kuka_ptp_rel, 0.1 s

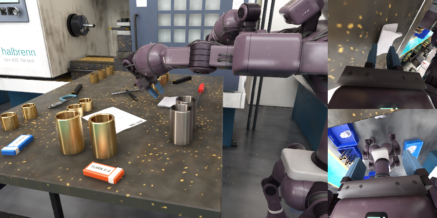R joints 111 47 -38 142 -69 115 -58, 453 -77 199, 0 0 -100, 0 -100 0, 94. L joints 125 23 -97 28 130 -113 -56, 801 23 47, -65 -1 -76, -76 0 65, 26. Torso joints 82. Camera 548 982 373, 22 -90 -38, -97 -23 -1

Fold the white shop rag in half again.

R: PTP_REL {A1 0.08, A2 0.01, A3 0.05, A4 0.11, A5 0.12, A6 -0.03, A7 0.14}
L: PTP_REL {A1 0.97, A2 3.16, A3 0.31, A4 6.60, A5 -0.68, A6 3.49, A7 2.72}
L: GRIP(66.4)
